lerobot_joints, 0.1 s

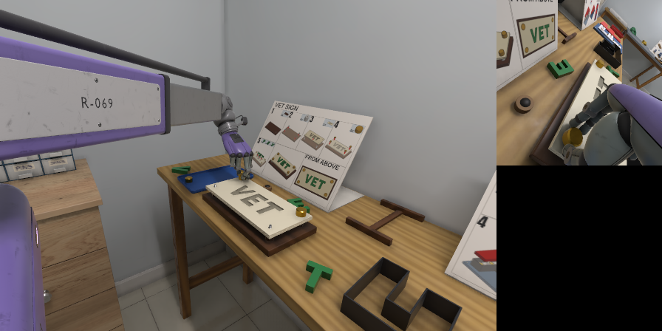R joints -39 82 292 -28 -107 130, 651 373 70, 0 0 -100, -5 -100 0, 22, tips 16 27 122, 24 65 123, 5 65 122, -8 29 64, -17 31 57. Torso joints 701. Base. Camera 186 -230 391, 59 73 -36, 78 -62 2
{"j1.pos": -39.3, "j2.pos": 81.8, "j3.pos": 291.9, "j4.pos": -27.8, "j5.pos": -106.8, "j6.pos": 130.2, "grip.pos": 24, "thumb_x.pos": 15.9, "thumb_y.pos": 27.5, "thumb_z.pos": 121.6, "index_x.pos": 24.0, "index_y.pos": 64.6, "index_z.pos": 123.2, "middle_x.pos": 5.3, "middle_y.pos": 64.8, "middle_z.pos": 122.2, "ring_x.pos": -7.7, "ring_y.pos": 29.0, "ring_z.pos": 64.2, "little_x.pos": -17.2, "little_y.pos": 31.1, "little_z.pos": 56.6, "t1.pos": 700.5, "forward.pos": 0.0, "left.pos": 0.0, "turn_left.pos": 0.0}

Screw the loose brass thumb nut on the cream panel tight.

{"j1.pos": -39.3, "j2.pos": 81.8, "j3.pos": 291.7, "j4.pos": -27.8, "j5.pos": -106.7, "j6.pos": 130.0, "grip.pos": 33, "thumb_x.pos": 15.9, "thumb_y.pos": 23.0, "thumb_z.pos": 121.6, "index_x.pos": 23.1, "index_y.pos": 72.1, "index_z.pos": 123.2, "middle_x.pos": 5.3, "middle_y.pos": 69.3, "middle_z.pos": 122.3, "ring_x.pos": -7.8, "ring_y.pos": 29.5, "ring_z.pos": 66.2, "little_x.pos": -16.9, "little_y.pos": 31.1, "little_z.pos": 59.9, "t1.pos": 700.5, "forward.pos": 0.1, "left.pos": 0.1, "turn_left.pos": 0.0}
